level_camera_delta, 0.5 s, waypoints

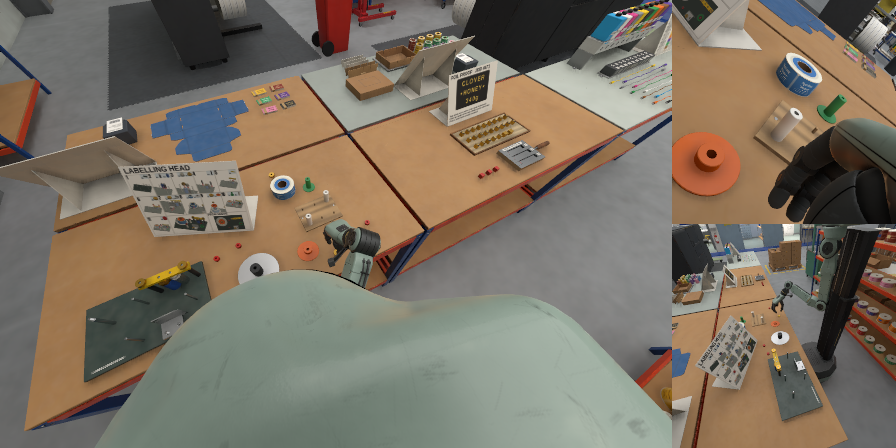R -3 778 363, -2 100 -1, -48 0 88, 36, tips 19 29 148, 31 84 150, 8 84 150, -13 49 79. Base. Head -26 59. Camera 859, 0 86 51, 100 0 0

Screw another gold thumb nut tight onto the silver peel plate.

R507555501501501499499t500501500i500499500m500500500r500500500 B500500500
